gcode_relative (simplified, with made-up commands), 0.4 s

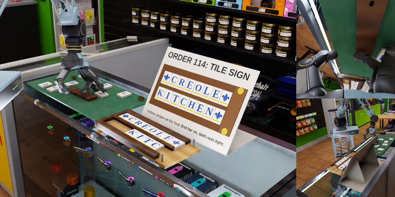R 376 293 42, 3 -30 -95, 75 64 -18, 45, tips 0 -35 158, 30 122 159, 0 33 161, -30 124 157. Camera 817 -1238 678, -7 92 -39, 100 8 1

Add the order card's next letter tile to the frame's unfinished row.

G91 G1 X17.5 Y-19.0 Z-2.3
